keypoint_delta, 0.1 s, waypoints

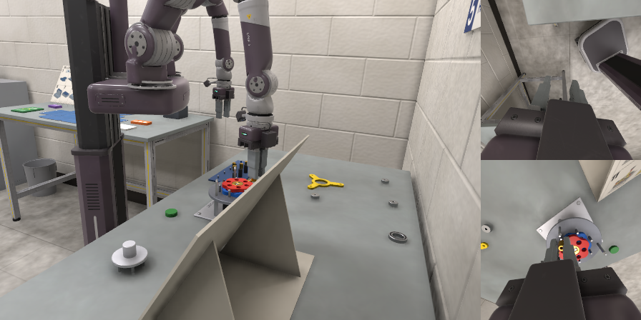R 54 288 788, 0 100 0, -75 0 -66, 13. L -67 263 1453, -1 100 0, -62 -1 -78, 40. Base. Camera 409, 1 31 95, 100 -4 0

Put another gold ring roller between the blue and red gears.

R501507500490501493509501509 L500500500 B499501501
